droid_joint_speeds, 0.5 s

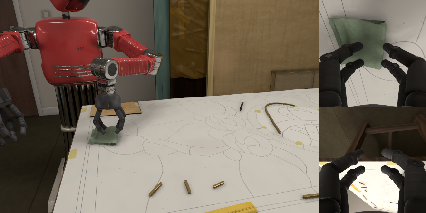R joints 89 13 -63 47 76 -81 -143, 750 -90 118, 21 32 -93, -97 16 -16, 32, tips 18 -24 147, 18 24 147, -18 24 147, -18 -24 147. L joints 80 30 -69 79 72 -98 -53, 617 193 43, 0 1 -100, 13 99 1, 35, tips 18 25 146, 18 -26 147, -18 -25 146, -18 26 146. Torso joints 324. Camera 1407 220 458, -90 19 -39, 21 98 0

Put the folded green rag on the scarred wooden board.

[0.00, 0.00, 0.00, 0.00, 0.00, 0.00, 0.00, 0.75, 0.000, 0.000, 0.000, 0.000, 0.000, 0.000, 0.000, 0.000, 0.000, 0.000, 0.000, 0.000, -0.05, -0.01, -0.01, -0.03, -0.03, 0.06, -0.02, 0.72, 0.000, 0.000, 0.000, 0.000, 0.000, 0.000, 0.000, 0.000, 0.000, 0.000, 0.000, 0.000, 0.000]
